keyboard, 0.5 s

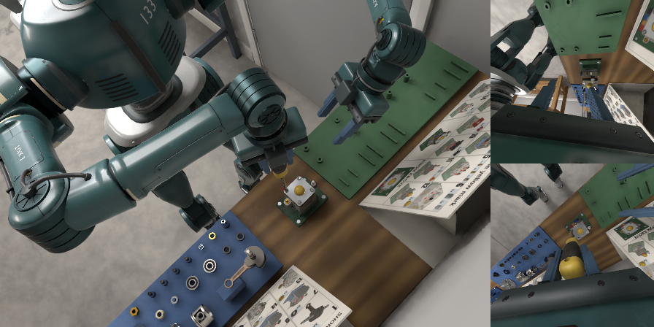R -76 650 295, 0 100 0, 95 0 31, 33. L 28 728 400, -55 81 -20, 35 0 -94, 60. Base. Camera 888, -18 89 41, 98 20 0

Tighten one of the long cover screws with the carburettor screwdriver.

R> a2 r1 w1 e52 x33
